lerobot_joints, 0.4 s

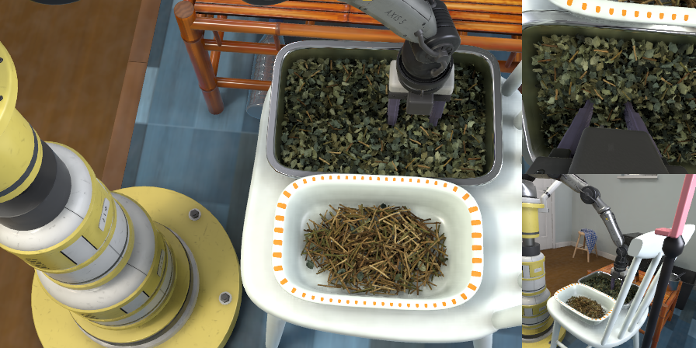R joints -23 86 23 38 0 32 111, 490 208 476, 1 0 -100, -100 -3 -1, 46. Camera 425 -281 1494, -13 35 -93, 99 14 -9
{"j1.pos": -23.0, "j2.pos": 86.4, "j3.pos": 22.8, "j4.pos": 38.2, "j5.pos": -0.2, "j6.pos": 32.2, "j7.pos": 111.3, "grip.pos": 57}

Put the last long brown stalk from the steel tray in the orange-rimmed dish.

{"j1.pos": -22.9, "j2.pos": 86.8, "j3.pos": 22.6, "j4.pos": 38.0, "j5.pos": 0.0, "j6.pos": 32.7, "j7.pos": 111.0, "grip.pos": 0}
